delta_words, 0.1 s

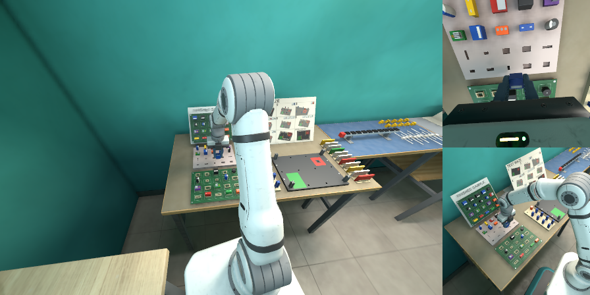R -18 585 590, 0 100 0, 99 0 11, 26. Camera 1470, 0 67 75, 100 0 0

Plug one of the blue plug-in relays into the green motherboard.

R right 29 down 8 near 52 tipaway 0 close 26
